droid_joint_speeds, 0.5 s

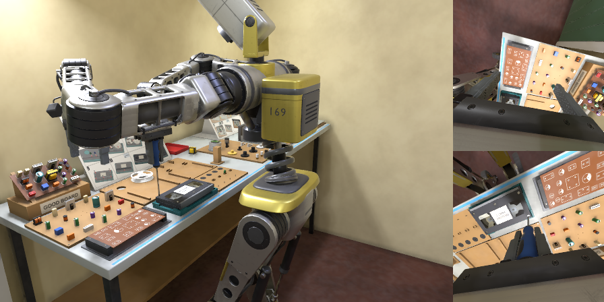R joints 99 -13 -101 85 -80 78 -74, 319 147 966, 0 0 -100, 17 99 0, 25. L joints 55 87 -41 122 96 -103 -55, 324 375 1042, 0 0 -100, 100 0 0, 110. Torso joints 437. Base. Camera -421 881 1304, 52 -80 -30, -84 -54 -2

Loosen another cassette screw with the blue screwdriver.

[0.13, -0.02, -0.11, 0.01, 0.14, -0.13, 2.22, 1.00, 0.00, 0.00, 0.00, 0.00, 0.00, 0.00, 0.00, 0.00, 0.000, 0.000, 0.000, 0.000]
